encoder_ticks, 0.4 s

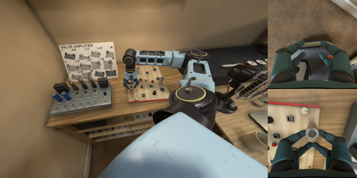R joints 61 80 -67 114 83 -87 -19, 411 -358 925, 0 0 -100, 60 80 0, 27, tips 18 -22 131, 19 21 131, -19 6 126, -19 -7 127. L joints -1 30 -87 42 -152 13 50, 51 316 418, -10 0 -99, 98 -17 -10, 40, tips 19 28 131, 19 -28 131, -19 -28 131, -19 27 131. Torso joints 703. Base. Head -47 50. Camera 104 -57 1398, 44 -47 -77, -73 -68 0
2746,2953,1285,3345,2992,1055,1826,27,18,-22,131,19,21,131,-19,6,126,-19,-7,127,2039,2391,1055,2523,322,2201,2618,40,19,28,131,19,-28,131,-19,-28,131,-19,27,131,703,0,0,2048,1512,2618

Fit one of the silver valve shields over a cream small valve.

2747,2946,1284,3340,2990,1052,1828,13,18,-8,126,19,-1,123,-19,1,124,-19,-2,125,2044,2390,1045,2519,337,2197,2611,40,19,28,131,19,-28,132,-19,-28,132,-19,28,132,703,31,14,2046,1512,2618
